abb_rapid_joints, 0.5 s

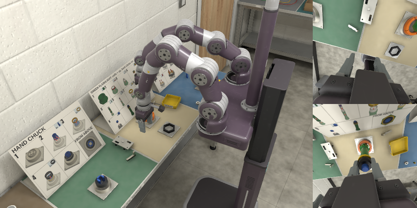R joints -22 52 2 77 0 49 26, 526 -5 222, -1 0 -100, -8 -100 1, 37. L joints 4 17 33 107 1 23 -5, 389 214 207, -1 0 -100, 0 -100 0, 60. Torso joints 820. Base. Camera -197 1077 1221, 39 -66 -64, -88 -48 -5
T_ROB_R: MoveAbsJ [-21.6,52.4,2.3,77.2,0.0,48.8,26.1], vmax, fine, tool0;
T_ROB_R: g_MoveTo 36.8;
T_ROB_L: MoveAbsJ [4.5,17.3,33.0,107.0,0.6,22.9,-4.9], vmax, fine, tool0;
T_ROB_L: g_MoveTo 59.9;
Set_torso [820.4];
Set_base [0.0,0.0,0.0];

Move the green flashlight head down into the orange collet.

T_ROB_R: MoveAbsJ [-21.6,52.7,2.5,77.0,0.0,48.4,26.2], vmax, fine, tool0;
T_ROB_R: g_MoveTo 26.9;
Set_base [0.1,0.2,0.0];
